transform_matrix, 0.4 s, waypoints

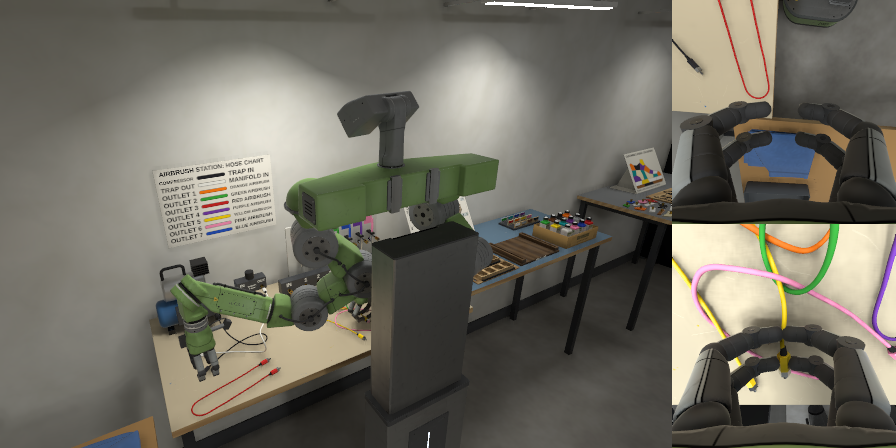R 358 -124 27, 7 0 -100, 3 -100 0, 0, tips 19 -8 130, 18 6 131, -18 12 129, -18 -12 129. L 182 500 193, 0 0 -100, -100 -7 0, 26, tips 18 21 131, 18 -21 131, -18 -21 130, -18 21 131. Base. Camera -752 576 982, 81 -43 -39, -48 -88 -3
right matrix: 0.997 0.033 0.071 0.358 0.033 -0.999 -0.001 -0.124 0.071 0.003 -0.997 0.027; gripper: 0.000; thumb: 0.019 -0.008 0.130; index: 0.018 0.006 0.131; middle: -0.018 0.012 0.129; ring: -0.018 -0.012 0.129
left matrix: 0.071 -0.997 0.001 0.182 -0.997 -0.071 0.003 0.500 -0.002 -0.001 -1.000 0.193; gripper: 0.026; thumb: 0.018 0.021 0.131; index: 0.018 -0.021 0.131; middle: -0.018 -0.021 0.130; ring: -0.018 0.021 0.131
base: 0.000 0.000 0.000

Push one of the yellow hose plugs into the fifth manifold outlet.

right matrix: 0.997 0.032 0.069 0.358 0.033 -0.999 -0.001 -0.124 0.069 0.003 -0.998 0.030; thumb: 0.019 0.009 0.117; index: 0.018 -0.021 0.109; middle: -0.018 -0.012 0.112; ring: -0.018 0.013 0.112
left matrix: 0.071 -0.997 0.001 0.182 -0.997 -0.071 0.001 0.501 -0.001 -0.001 -1.000 0.192; thumb: 0.018 0.022 0.131; ring: -0.018 0.021 0.130
